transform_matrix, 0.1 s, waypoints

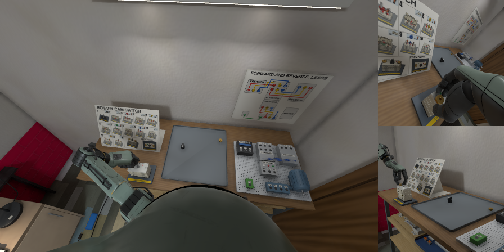R 394 432 112, 0 0 -100, 58 -82 0, 30, tips 19 32 149, 31 80 150, 8 82 150, -13 50 73. Base. Camera 103 16 952, 60 13 -79, 21 -98 0
matrix: 0.818 0.576 0.004 0.394 0.576 -0.818 0.002 0.432 0.004 0.001 -1.000 0.112; gripper: 0.030; thumb: 0.019 0.032 0.149; index: 0.031 0.080 0.150; middle: 0.008 0.082 0.150; ring: -0.013 0.050 0.073
base: 0.000 0.000 0.000

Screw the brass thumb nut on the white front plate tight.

matrix: 0.789 0.614 -0.004 0.393 0.614 -0.789 0.000 0.431 -0.004 -0.003 -1.000 0.111; gripper: 0.031; thumb: 0.020 0.032 0.148; ring: -0.013 0.049 0.078
base: 0.001 0.000 0.000
